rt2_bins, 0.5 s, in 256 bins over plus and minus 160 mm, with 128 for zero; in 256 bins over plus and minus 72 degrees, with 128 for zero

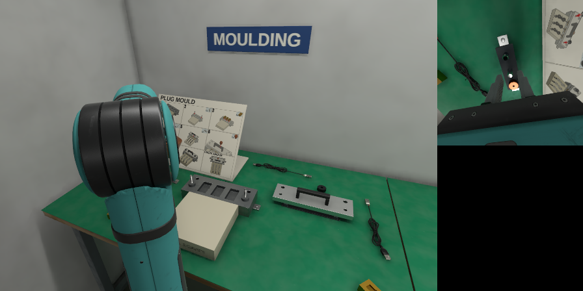R 636 198 869, 0 1 -100, 94 -34 0, 30. Base. Camera -141 -118 1382, 87 8 -48, 8 -100 -3

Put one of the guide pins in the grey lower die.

0 127 126 107 127 128 128 203 128 128 128
